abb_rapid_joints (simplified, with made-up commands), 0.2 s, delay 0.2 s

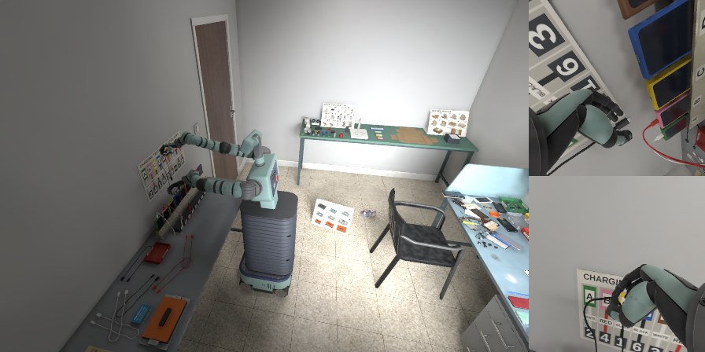R joints 114 7 -29 36 61 -71 86, 668 156 1308, 27 66 -70, 96 -13 24, 0, tips 15 32 91, 16 43 92, 6 37 54. L joints 97 21 -94 59 72 -122 74, 663 168 1008, 4 95 -32, -100 4 0, 27, tips 12 -19 104, 18 -59 105, 3 -59 105. Torso joints 236. Base. Camera -317 1488 2147, 18 -81 -55, -98 -21 -1
T_ROB_R: MoveAbsJ [114.2,7.4,-29.4,36.3,61.4,-71.2,86.3], v10, fine, tool0;
T_ROB_R: g_MoveTo 0.0;
T_ROB_R: Set_thumb [14.7,32.4,90.7];
T_ROB_R: Set_index [16.5,42.8,91.5];
T_ROB_R: Set_middle [5.8,37.0,54.3];
T_ROB_L: MoveAbsJ [96.9,21.4,-93.7,58.7,71.7,-122.1,74.2], v10, fine, tool0;
T_ROB_L: g_MoveTo 26.9;
T_ROB_L: Set_thumb [12.2,-19.5,104.1];
T_ROB_L: Set_index [17.9,-59.0,105.5];
T_ROB_L: Set_middle [3.3,-58.9,105.2];
Set_torso [236.1];
Set_base [0.0,0.0,0.0];

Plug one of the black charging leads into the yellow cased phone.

T_ROB_R: Set_thumb [15.0,37.0,88.1];
T_ROB_R: Set_index [16.9,39.2,89.8];
T_ROB_R: Set_middle [5.7,37.0,55.1];
T_ROB_L: MoveAbsJ [97.0,21.2,-93.5,58.5,71.8,-122.3,74.1], v10, fine, tool0;
T_ROB_L: g_MoveTo 14.7;
T_ROB_L: Set_thumb [12.5,-25.3,104.1];
T_ROB_L: Set_index [17.9,-52.5,105.4];
T_ROB_L: Set_middle [3.3,-52.9,105.2];
Set_base [0.0,0.1,0.0];
